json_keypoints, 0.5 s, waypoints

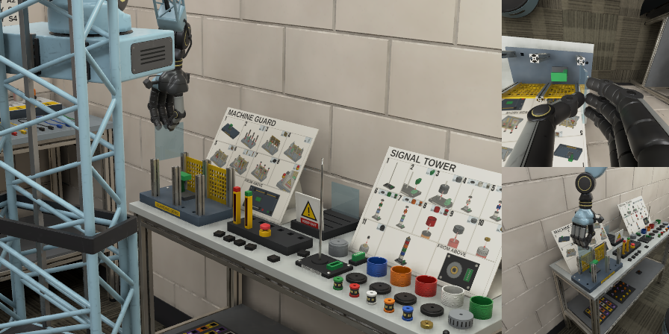R 822 342 256, 5 14 -99, 34 93 15, 0, tips 0 -13 175, 30 9 178, 0 9 177, -30 8 178. Camera -1179 -1018 802, 85 45 -28, 47 -88 0
{"arm": {"points": [816.0, 325.5, 374.3, 818.7, 332.8, 254.1, 825.4, 351.4, 257.0], "thumb": [0.0, -12.6, 175.3], "index": [30.3, 8.7, 177.6], "middle": [0.0, 8.6, 177.4], "ring": [-30.3, 8.3, 178.2]}}

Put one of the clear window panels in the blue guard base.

{"arm": {"points": [815.4, 325.7, 318.0, 818.0, 333.0, 197.8, 824.8, 351.6, 200.8], "thumb": [0.0, 10.5, 162.7], "index": [30.3, -4.0, 171.8], "middle": [0.0, -3.3, 171.7], "ring": [-30.3, -5.2, 172.0]}}
